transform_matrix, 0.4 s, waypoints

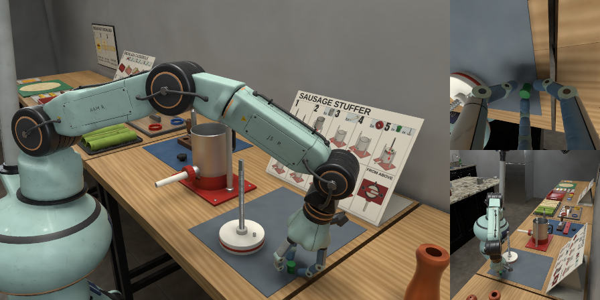R 295 -511 24, -10 28 -96, -66 -74 -15, 31, tips 0 -23 146, 21 12 147, -21 12 147. Base. Camera -196 -913 566, 57 72 -40, 78 -62 -3
matrix: 0.747 -0.657 -0.098 0.295 -0.613 -0.739 0.279 -0.511 -0.256 -0.149 -0.955 0.024; gripper: 0.031; thumb: 0.000 -0.023 0.146; index: 0.021 0.012 0.147; middle: -0.021 0.012 0.147
base: 0.000 0.000 0.000

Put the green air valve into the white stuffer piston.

matrix: 0.747 -0.657 -0.101 0.294 -0.612 -0.738 0.284 -0.511 -0.261 -0.151 -0.953 0.022; gripper: 0.000; thumb: 0.000 -0.009 0.141; index: 0.004 0.003 0.139; middle: -0.003 0.002 0.139
